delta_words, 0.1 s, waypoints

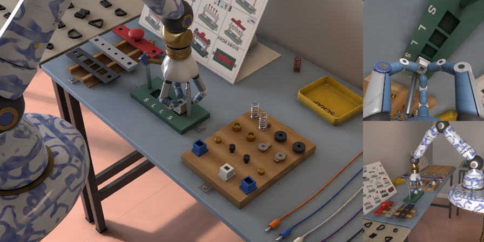R -42 946 1110, 0 100 -1, 74 1 68, 22, tips 0 -20 132, 15 8 132, -17 9 132. Base. Camera 988, -3 67 74, 100 5 0

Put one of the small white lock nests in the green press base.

R down 8 near 1 tipaway 0 close 14t500503498i494497496m505496496 B500500500
